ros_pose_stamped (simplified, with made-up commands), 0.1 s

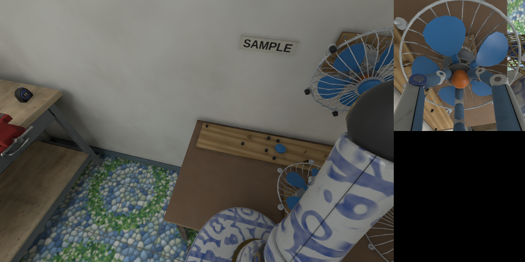R 332 -207 922, 0 0 -100, -67 74 0, 38, tips 0 -27 146, 23 14 146, -24 13 146. Base. Camera 14 168 1548, 61 14 -78, 23 -97 0
pose: {position: {x: 0.3318, y: -0.2066, z: 0.9218}, orientation: {x: -0.358, y: 0.934, z: 0.001, w: 0.002}}
gripper: {position: 0.0378}
thumb: {thumb_x: 0.0000, thumb_y: -0.0265, thumb_z: 0.1460}
index: {index_x: 0.0231, index_y: 0.0136, index_z: 0.1462}
middle: {middle_x: -0.0240, middle_y: 0.0133, middle_z: 0.1462}
base: {forward: 0.0000, left: 0.0000, turn_left: 0.000}

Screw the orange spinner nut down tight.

pose: {position: {x: 0.3317, y: -0.2064, z: 0.9218}, orientation: {x: -0.358, y: 0.934, z: 0.002, w: 0.002}}
gripper: {position: 0.0450}
thumb: {thumb_x: 0.0000, thumb_y: -0.0296, thumb_z: 0.1463}
index: {index_x: 0.0265, index_y: 0.0154, index_z: 0.1468}
middle: {middle_x: -0.0260, middle_y: 0.0153, middle_z: 0.1462}
base: {forward: 0.0000, left: 0.0001, turn_left: 0.000}
